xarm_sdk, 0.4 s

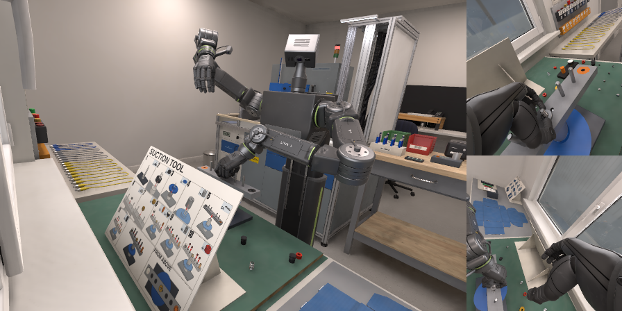R 481 -61 1263, -11 14 -98, 77 64 0, 56, tips 12 5 105, 18 74 106, 3 74 105, -10 74 102, -23 76 92. L 441 6 956, -10 -24 -96, -92 39 0, 8, tips 15 -24 90, 15 -53 92, 5 -37 56, -8 -35 50, -18 -34 45. Base. Camera 992 625 1273, -66 -70 -27, -74 66 8
right.set_servo_cartesian([481.5, -61.0, 1262.9, 179.7, -10.2, 129.9])
right.set_gripper_position(594)
right.move_thumb(12.4, 4.9, 104.6)
right.move_index(18.0, 73.5, 105.6)
right.move_middle(3.0, 74.1, 105.4)
right.move_ring(-10.3, 74.2, 102.2)
right.move_little(-23.4, 75.6, 91.5)
left.set_servo_cartesian([441.3, 5.6, 956.2, -179.7, -15.2, -112.7])
left.set_gripper_position(86)
left.move_thumb(14.6, -24.2, 90.5)
left.move_index(15.1, -53.1, 92.4)
left.move_middle(5.4, -36.8, 56.2)
left.move_ring(-8.5, -34.9, 49.7)
left.move_little(-17.9, -34.0, 45.4)
base.move(0.0, 0.0, 0.0)

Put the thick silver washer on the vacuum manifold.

right.set_servo_cartesian([481.2, -60.9, 1262.9, 179.7, -10.1, 129.9])
right.set_gripper_position(589)
right.move_thumb(12.4, 4.5, 104.7)
right.move_index(18.0, 73.4, 105.6)
right.move_middle(3.0, 73.9, 105.4)
right.move_ring(-10.3, 74.1, 102.2)
right.move_little(-23.4, 75.5, 91.8)
left.set_servo_cartesian([440.5, 6.0, 955.9, -179.7, -15.3, -112.8])
left.set_gripper_position(93)
left.move_thumb(14.6, -23.2, 90.5)
left.move_index(15.0, -54.2, 92.5)
left.move_middle(5.4, -36.8, 56.8)
left.move_ring(-8.7, -35.4, 50.2)
left.move_little(-17.5, -34.0, 45.5)
